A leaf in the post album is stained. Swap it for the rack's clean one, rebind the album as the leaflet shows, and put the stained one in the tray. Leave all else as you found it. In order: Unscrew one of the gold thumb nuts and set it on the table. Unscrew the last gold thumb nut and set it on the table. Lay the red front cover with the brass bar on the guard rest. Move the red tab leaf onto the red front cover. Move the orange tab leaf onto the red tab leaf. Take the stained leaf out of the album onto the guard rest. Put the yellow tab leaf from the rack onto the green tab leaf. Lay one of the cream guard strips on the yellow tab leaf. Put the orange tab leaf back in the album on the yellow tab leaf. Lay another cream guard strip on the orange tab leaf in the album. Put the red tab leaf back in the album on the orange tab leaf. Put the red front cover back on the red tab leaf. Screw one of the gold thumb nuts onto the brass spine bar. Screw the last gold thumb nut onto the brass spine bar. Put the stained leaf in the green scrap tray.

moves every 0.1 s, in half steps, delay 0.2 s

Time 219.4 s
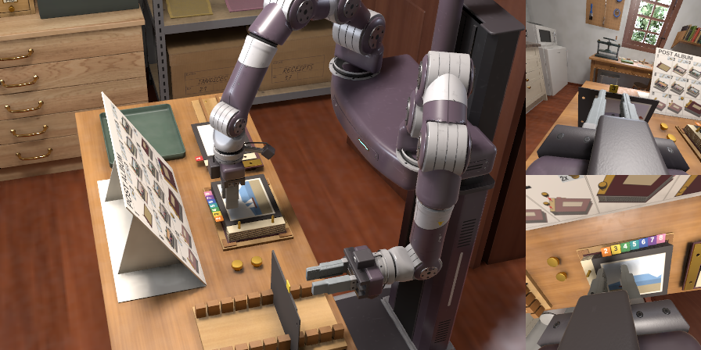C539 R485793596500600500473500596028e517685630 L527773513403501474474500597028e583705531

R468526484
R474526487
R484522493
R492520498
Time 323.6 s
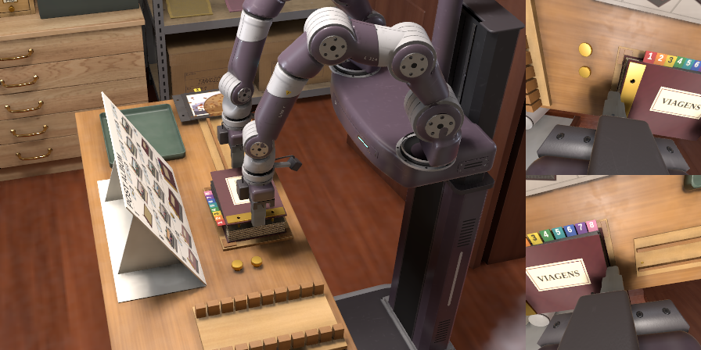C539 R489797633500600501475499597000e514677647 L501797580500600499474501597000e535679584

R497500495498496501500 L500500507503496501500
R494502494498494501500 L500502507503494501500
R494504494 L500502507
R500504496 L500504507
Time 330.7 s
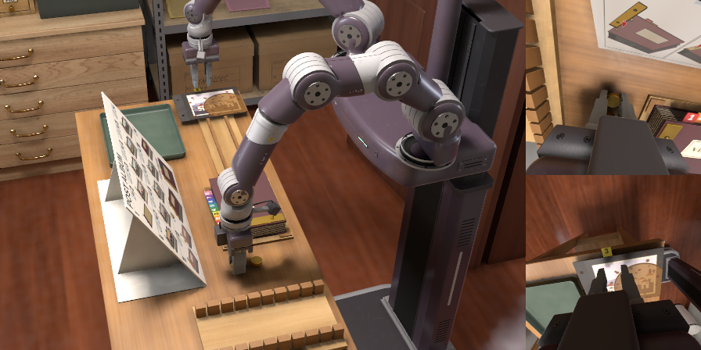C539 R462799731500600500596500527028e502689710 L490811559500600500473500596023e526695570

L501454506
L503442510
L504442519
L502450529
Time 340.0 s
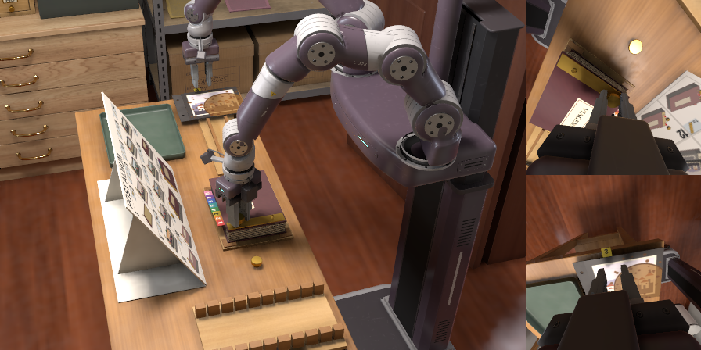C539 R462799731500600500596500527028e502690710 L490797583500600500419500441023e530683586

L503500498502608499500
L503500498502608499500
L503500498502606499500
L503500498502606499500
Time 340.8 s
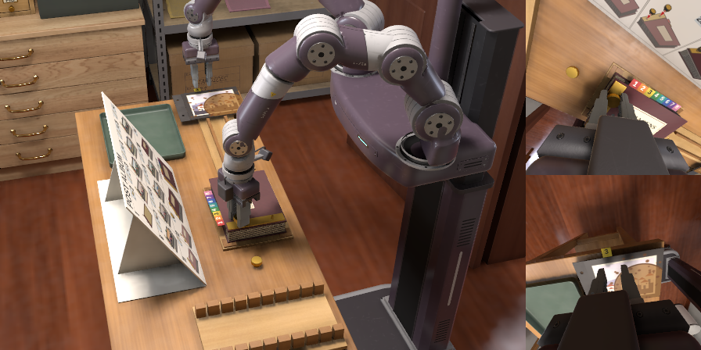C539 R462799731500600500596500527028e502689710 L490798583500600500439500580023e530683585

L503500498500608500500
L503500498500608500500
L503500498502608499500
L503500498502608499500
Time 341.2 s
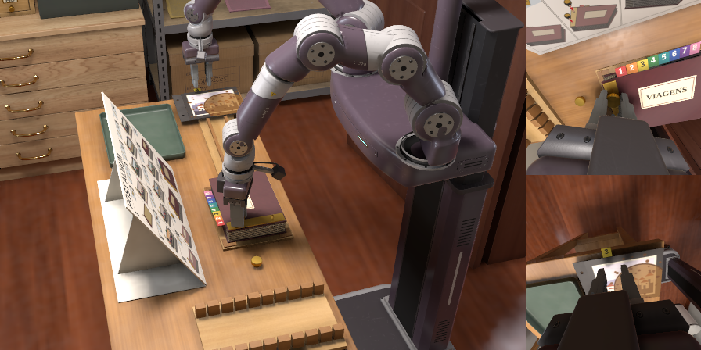C539 R462799731500600500596500527028e502689710 L490798583500600500518500598023e530683585

L503500498500608500500
L503500498500608500500
L503500498500608500500
L503500498500608500500
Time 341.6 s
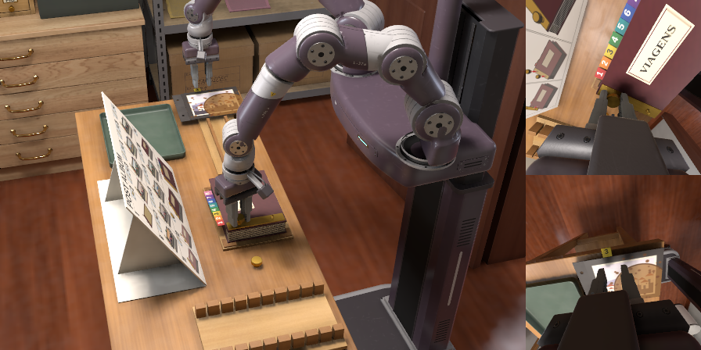C539 R462799731500600500596500527028e502689710 L490798583500600500590500543023e530683585

L503500498502608499500
L503500498502608499500
L503500498500608500500
L503500498500608500500
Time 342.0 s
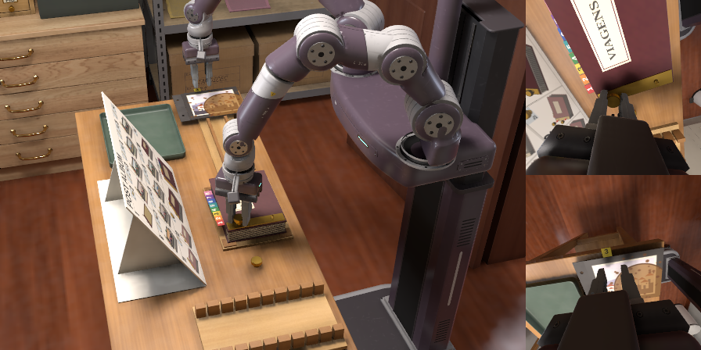C539 R462799731500600500596500527028e502689710 L490798583500600500593500462023e530683585

L503500498500600500500
L502500499500562500500
hold
hold
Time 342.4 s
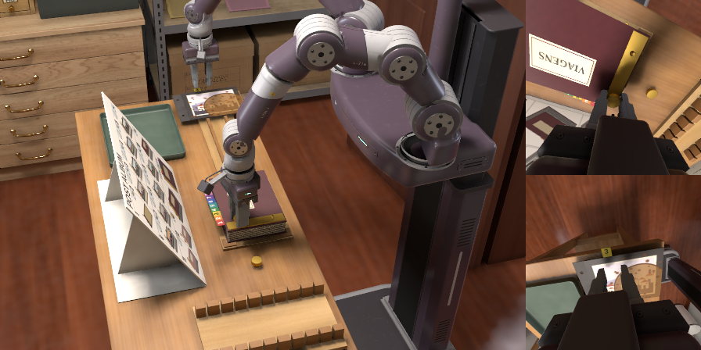C539 R462799731500600500596500527028e502689710 L490798583500600500545500411023e530683586

hold
L502498499500500500515
L502498499500500500510
hold
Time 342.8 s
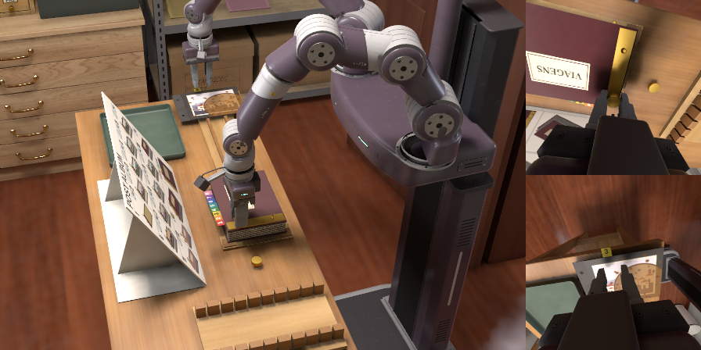C539 R462799731500600500596500527028e502690710 L490798583500600500528500404023e530683586

hold
L503498498500474500500
L503500498500430500500
L502500499500402500500
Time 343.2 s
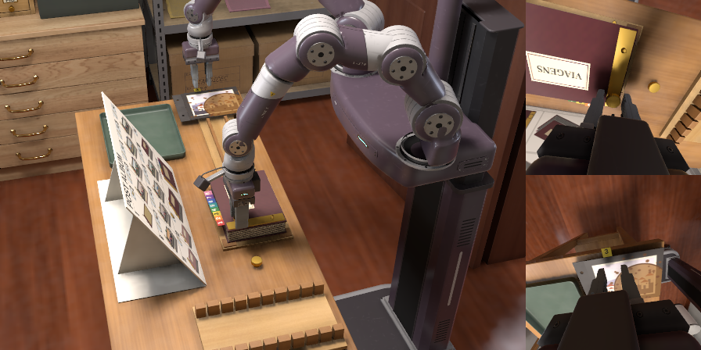C539 R462799731500600500596500527028e502689710 L490798583500600500531500405033e530683586

L502498499500394500500
L502498499498392501500
L502498499498394501500
L503498498500392500500
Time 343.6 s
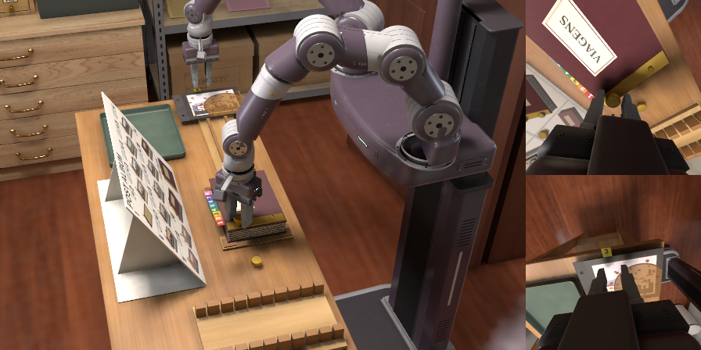C539 R462799731500600500596500527028e502689710 L490798583500600500581500442033e530684585

L503498498500392500500
L502498499500392500500
L502498499500394500500
L502500499500392500500
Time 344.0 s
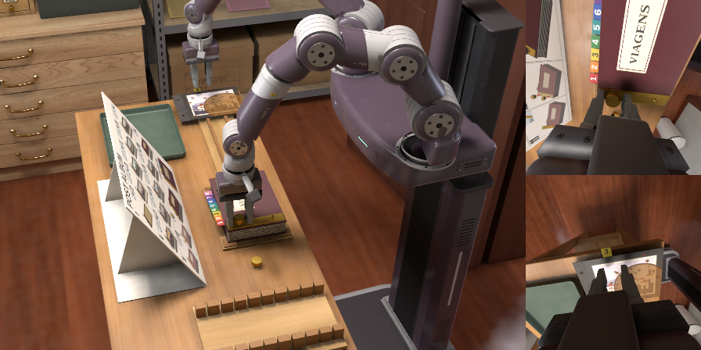C539 R462799731500600500596500527028e502689710 L490798583500600500595500531033e530683585

L502500499500392500500
L503498498500392500500
L503498498500392500500
L502498499499394498500
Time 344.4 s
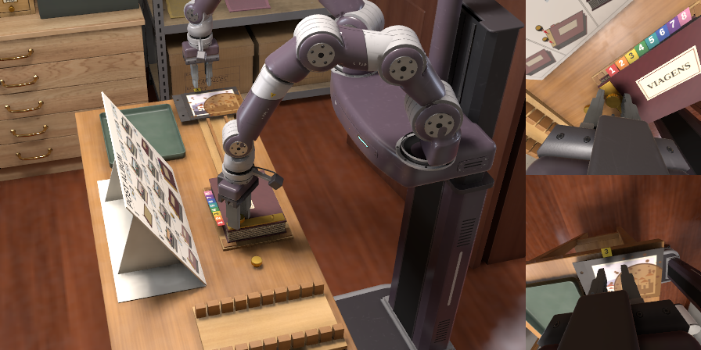C539 R462799731500600500596500527028e502689710 L490798583500600500541500591033e530684585

L502498499499394498500
L502498499498392501500
L504498500498392501500
L504498500500394500500
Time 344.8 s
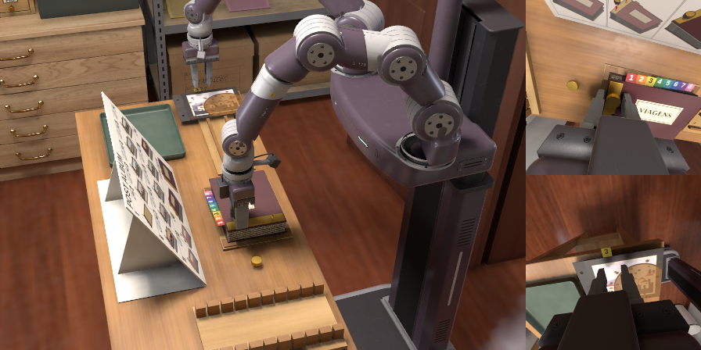C539 R462799731500600500596500527028e502689710 L490798583500600500460500592033e530684585

L502500499500394500500
L502500499500394500500
L502498499498392501500
L502498499498392501500
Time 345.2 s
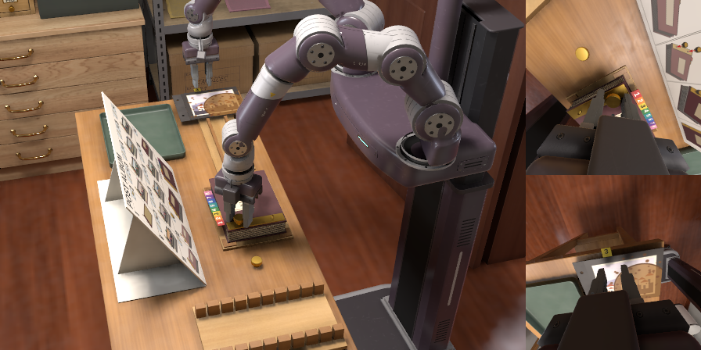C539 R462799731500600500596500527028e502689710 L490798583500600500409500542033e530684585

L503498498499394503500
L503498498500392500500
L502498499500392500500
L502500499498392501500
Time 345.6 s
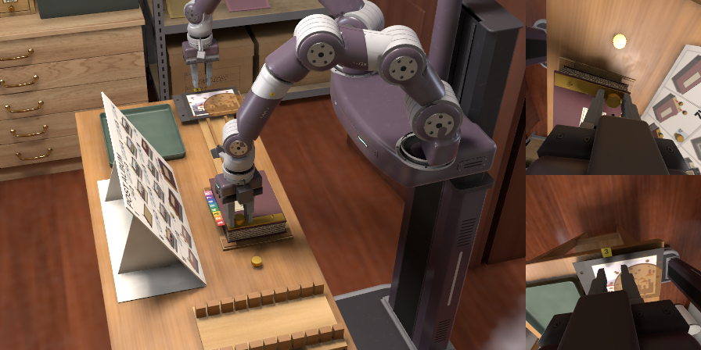C539 R462799731500600500596500527028e502689710 L491798583500600500412500452033e530683585

L502498499498394501500
L502498499500418500500
L503498498500460500500
hold
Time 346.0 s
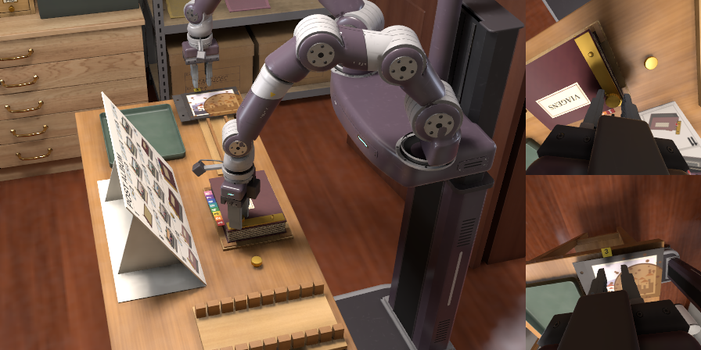C539 R462799731500600500596500527028e502689710 L490798583500600500474500403033e530684585

hold
L503498501500502500492
hold
L502500499
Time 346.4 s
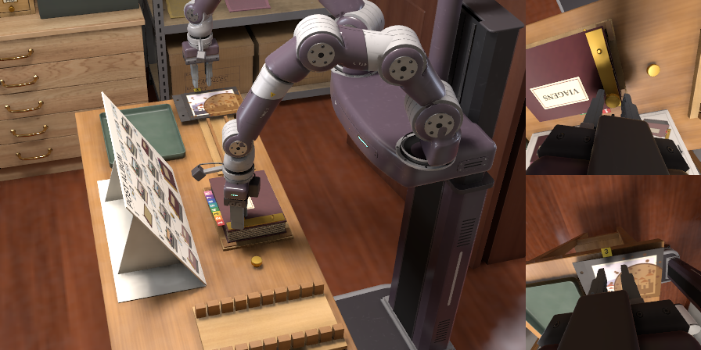C539 R462799731500600500596500527028e502689710 L491798583500600500484500401033e530683585

L502500499501500502492
hold
L502498499500500500500
L502498499500524500500
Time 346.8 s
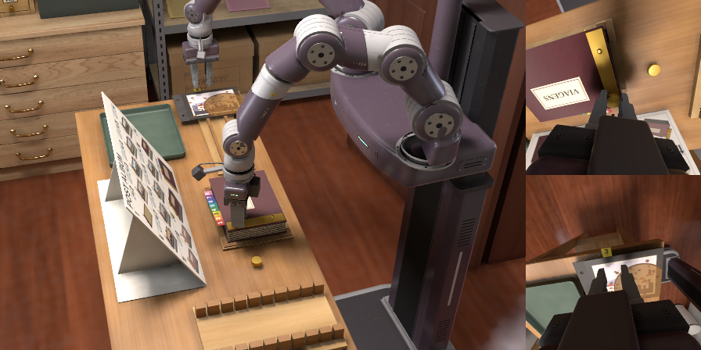C539 R462799731500600500596500527028e502689710 L490798583500600500483500401023e530684585

L502498499500570500492
L502498499500598500500
L502498499503606501500
L502498499503608501500
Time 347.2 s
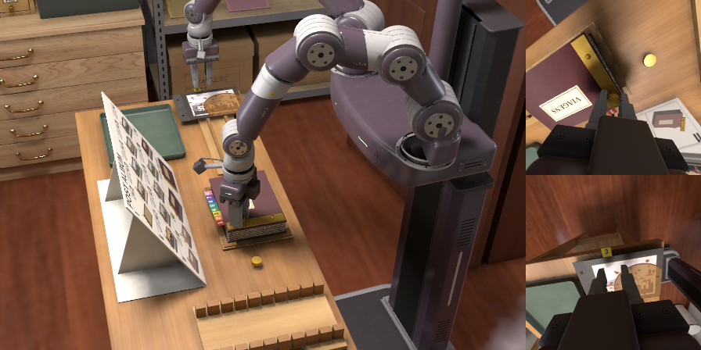C539 R462799731500600500596500527028e502689710 L490798583500600500460500409023e530684586

L503498498500608500500
L503498498500608500500
L503498498502608499500
L503498498502608499500
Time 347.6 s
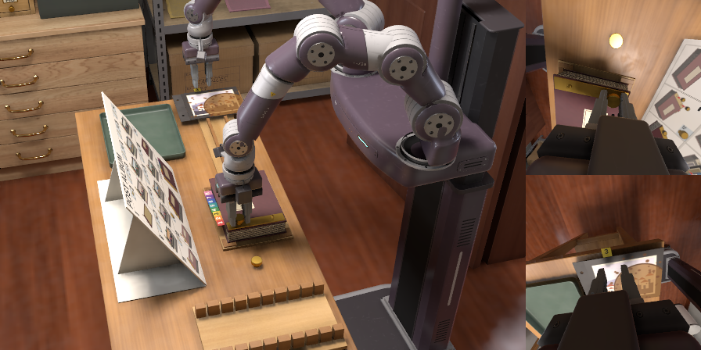C539 R462799731500600500596500527028e502690710 L490798583500600500405500468023e530683586

L503498498502608499500
L503498498500608500500
L503498498500606500500
L503498498500606500500
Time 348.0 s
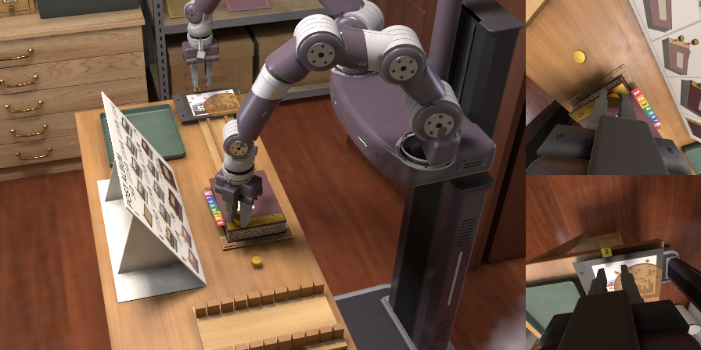C539 R462799731500600500596500527028e502689710 L490798583500600500418500558023e530683585

L503498498500608500500
L503498498502608499500
L503498498502608499500
L502498499500606500500
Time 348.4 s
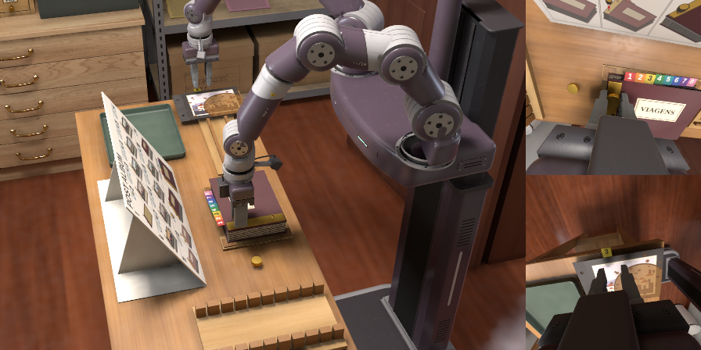C539 R462799731500600500596500527028e502689710 L490798583500600500488500599023e530683585

L502498499500608500500
L502498499500608500500
L503498498500608500500
L503498498502608499500
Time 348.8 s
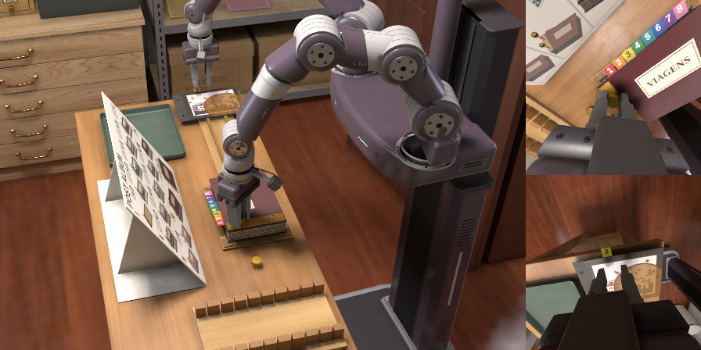C539 R462799731500600500596500527028e502689710 L490798583500600500557500582023e530684585

L503498498502606499500
L502498499503608501500
L502498499500606500500
L502498499500606500500
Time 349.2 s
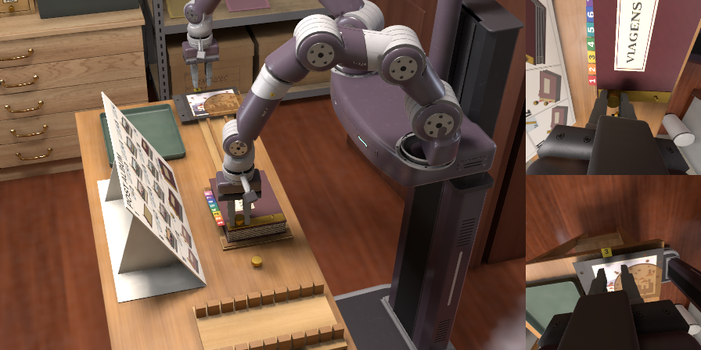C539 R462799731500600500596500527028e502689710 L490798583500600500600500503023e530684585

L502498499502606499500
L502498499502608499500
L502498499501608502500
L502498499501582502500
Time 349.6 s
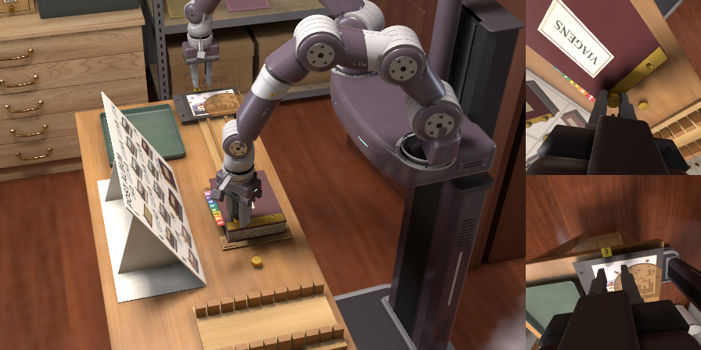C539 R462799731500600500596500527028e502689710 L490798583500600500570500428023e530684585

L502498499500538500500
hold
hold
L502498499501500502515
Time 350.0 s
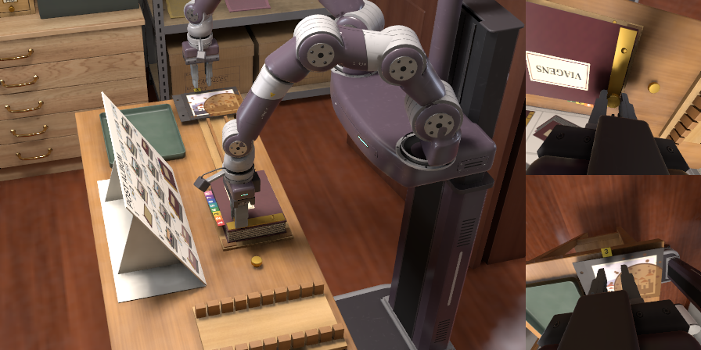C539 R462799731500600500596500527028e502690710 L490798583500600500528500404023e530684586

L502498499501500502510
hold
hold
L503498498500492500500
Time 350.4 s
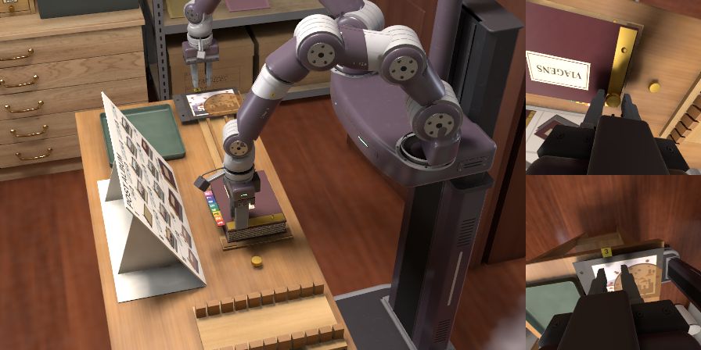C539 R462799731500600500596500527028e502690710 L490798583499600500528500404033e530684585

L503498498500454500500
L503500498500414500500
L502500499500396500500
L502498499500392500500
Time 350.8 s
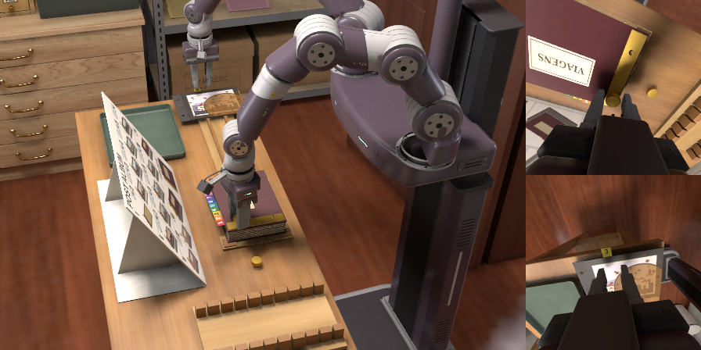C539 R462799731500600500596500527028e502689710 L490798583500600500551500414033e530683585

L502498499500392500500
L503498498500392500500
L503498498499394498500
L503498501499394498500
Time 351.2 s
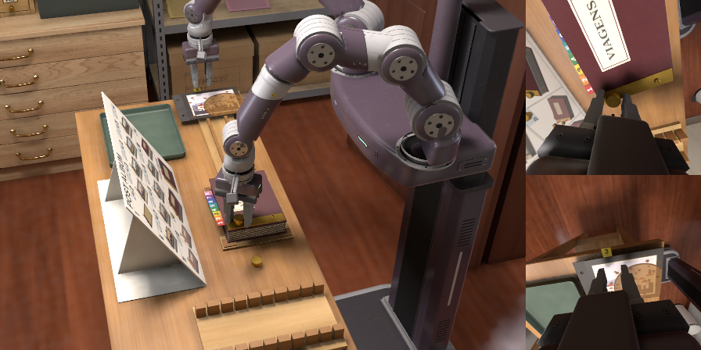C539 R462799731500600500596500527028e502689710 L490798583500600500598501480033e530684585

L503500501498392501500
L502500499498392501500
L502498499500392500500
L503498498500394500500
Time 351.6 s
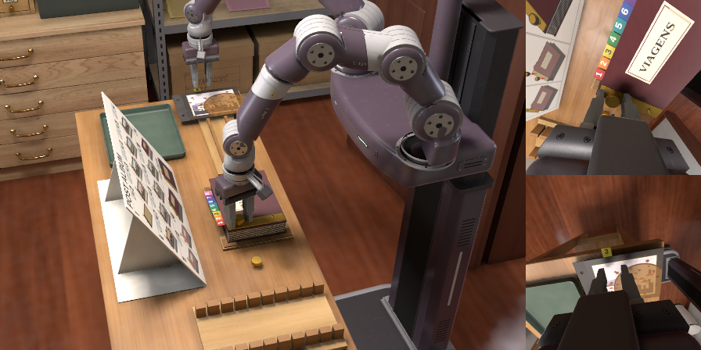C539 R462799731500600500596500527028e502689710 L490798583500600500587500550033e530684586

L503498498500394500500
L502498499500394500500
L502498499500392500500
L502498499500392500500
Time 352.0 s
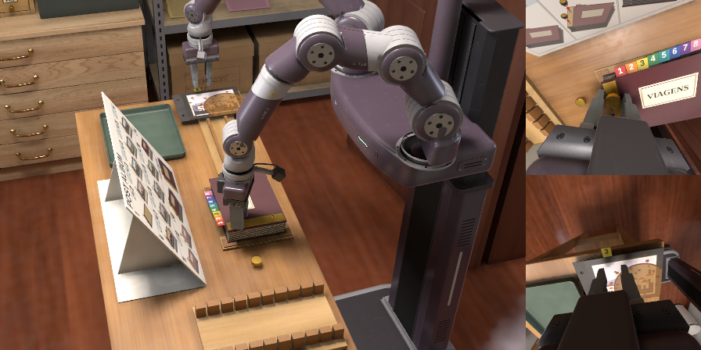C539 R462799731500600500596500527028e502689710 L491798583500600500511500599033e530684585

L502498499498394501500
L503498498498392501500
L503498498500392500500
L502500499500392500500
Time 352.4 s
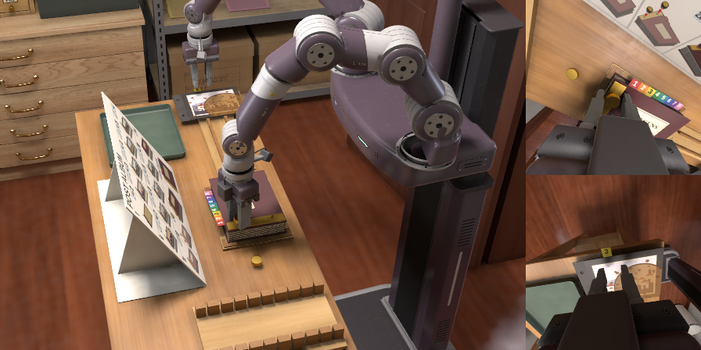C539 R462799731500600500596500527028e502689710 L490798583500600500434500575033e530684585

L502500499500392500500
L503498501498392501500
L502498499498392501500
L503498498501392502500
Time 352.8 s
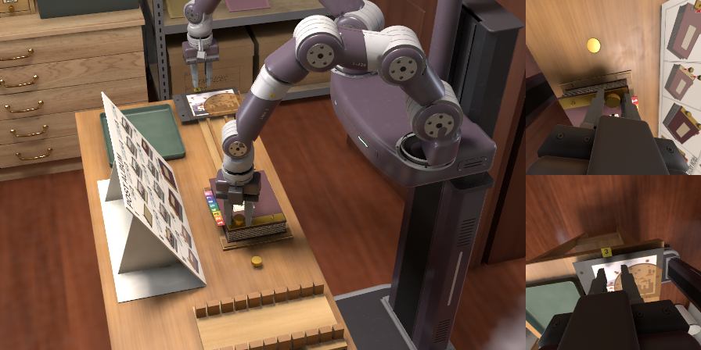C539 R462799731500600500596500527028e502689710 L490798583500600500401500512033e530684585

L503498498501392502500
L502498499498392501500
L502498499497394499500
L503498501500400500500
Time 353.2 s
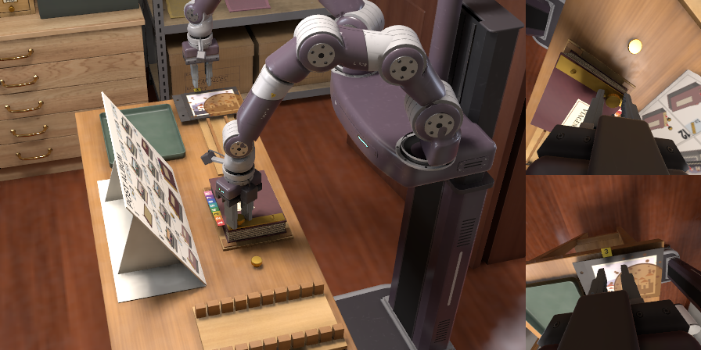C539 R462799731500600500596500527028e502689710 L490798583500600500425500434033e530684585

L502500499500440500500
L503500498500480500500
hold
L502498499500500500492
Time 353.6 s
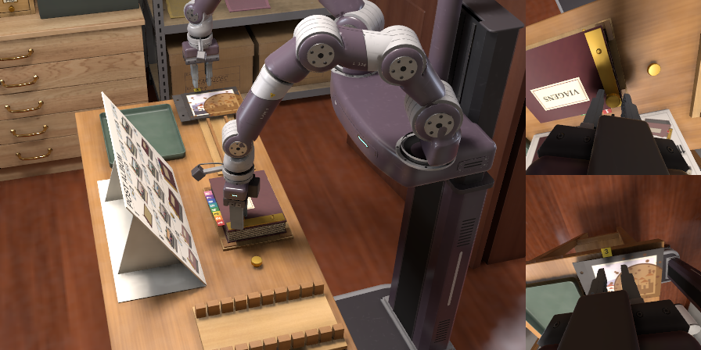C539 R462799731500600500596500527028e502689710 L490798583500600500482500402033e530684585

hold
L502498499500502500492
hold
L503498498501508502500
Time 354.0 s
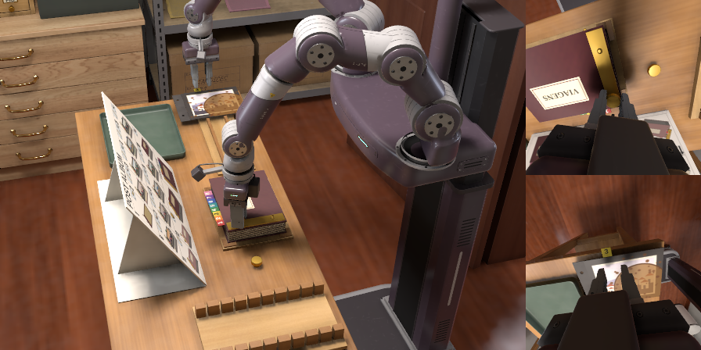C539 R462799731500600500596500527028e502689710 L490798583500600500484500401024e530684585

L503498498501546502500
L503498498500586500492
L503498498500604500500
L502498499500606500500
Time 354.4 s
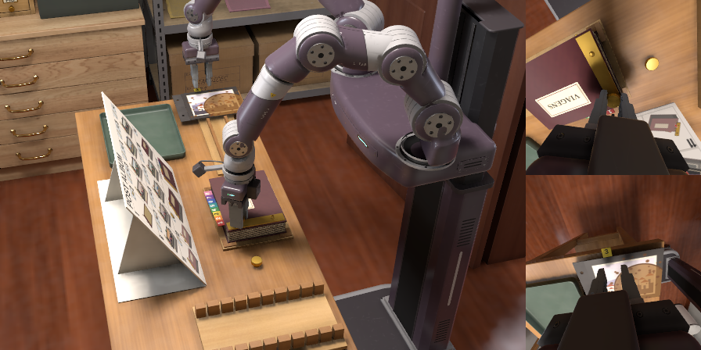C539 R462799731500600500596500527028e502689710 L490798583500600500468500405023e530684585

L502498499502608499500
L502498499502608499500
L503498498502606499500
L503498498502608499500
